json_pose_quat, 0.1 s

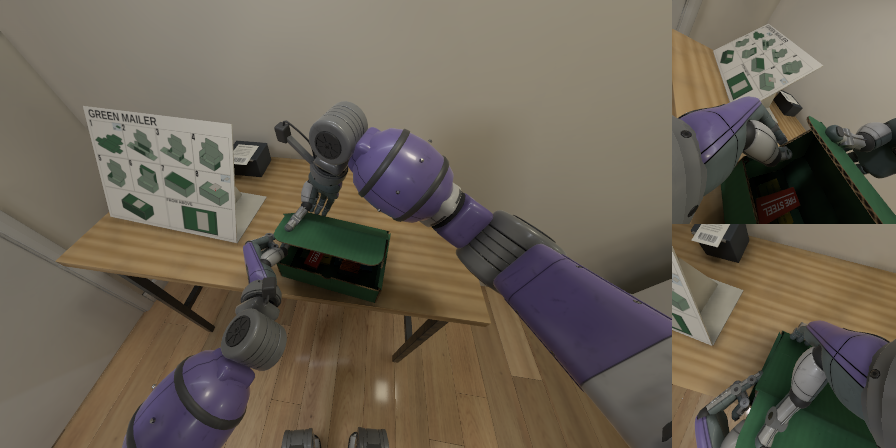R 485 74 936, -42 44 -79, 82 -19 -54, 96, tips 17 -35 108, 21 123 112, 6 126 111, -12 127 107. L 464 111 913, 83 -49 -26, -51 -86 0, 0, tips 13 -39 124, 17 -51 125, 6 -45 62, -10 -43 56. Base. Head 0 50. Camera 164 0 1308, 64 0 -76, 0 -100 0
{"right": {"position": [0.485, 0.074, 0.936], "rotation": [0.317, -0.770, -0.552, 0.047], "gripper": 0.096, "thumb": [0.017, -0.035, 0.108], "index": [0.021, 0.123, 0.112], "middle": [0.006, 0.126, 0.111], "ring": [-0.012, 0.127, 0.107]}, "left": {"position": [0.464, 0.111, 0.913], "rotation": [0.159, 0.766, -0.208, 0.587], "gripper": 0.000, "thumb": [0.013, -0.039, 0.124], "index": [0.017, -0.051, 0.125], "middle": [0.006, -0.045, 0.062], "ring": [-0.010, -0.043, 0.056]}, "base": [0.000, 0.000, 0.000], "head": [0.001, 0.871]}

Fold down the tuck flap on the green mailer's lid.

{"right": {"position": [0.484, 0.074, 0.930], "rotation": [0.317, -0.772, -0.549, 0.048], "thumb": [0.015, -0.031, 0.111], "index": [0.021, 0.124, 0.112], "middle": [0.004, 0.126, 0.112], "ring": [-0.013, 0.128, 0.107]}, "left": {"position": [0.463, 0.111, 0.915], "rotation": [0.160, 0.765, -0.209, 0.588], "thumb": [0.019, -0.070, 0.109], "index": [0.023, -0.023, 0.110]}}
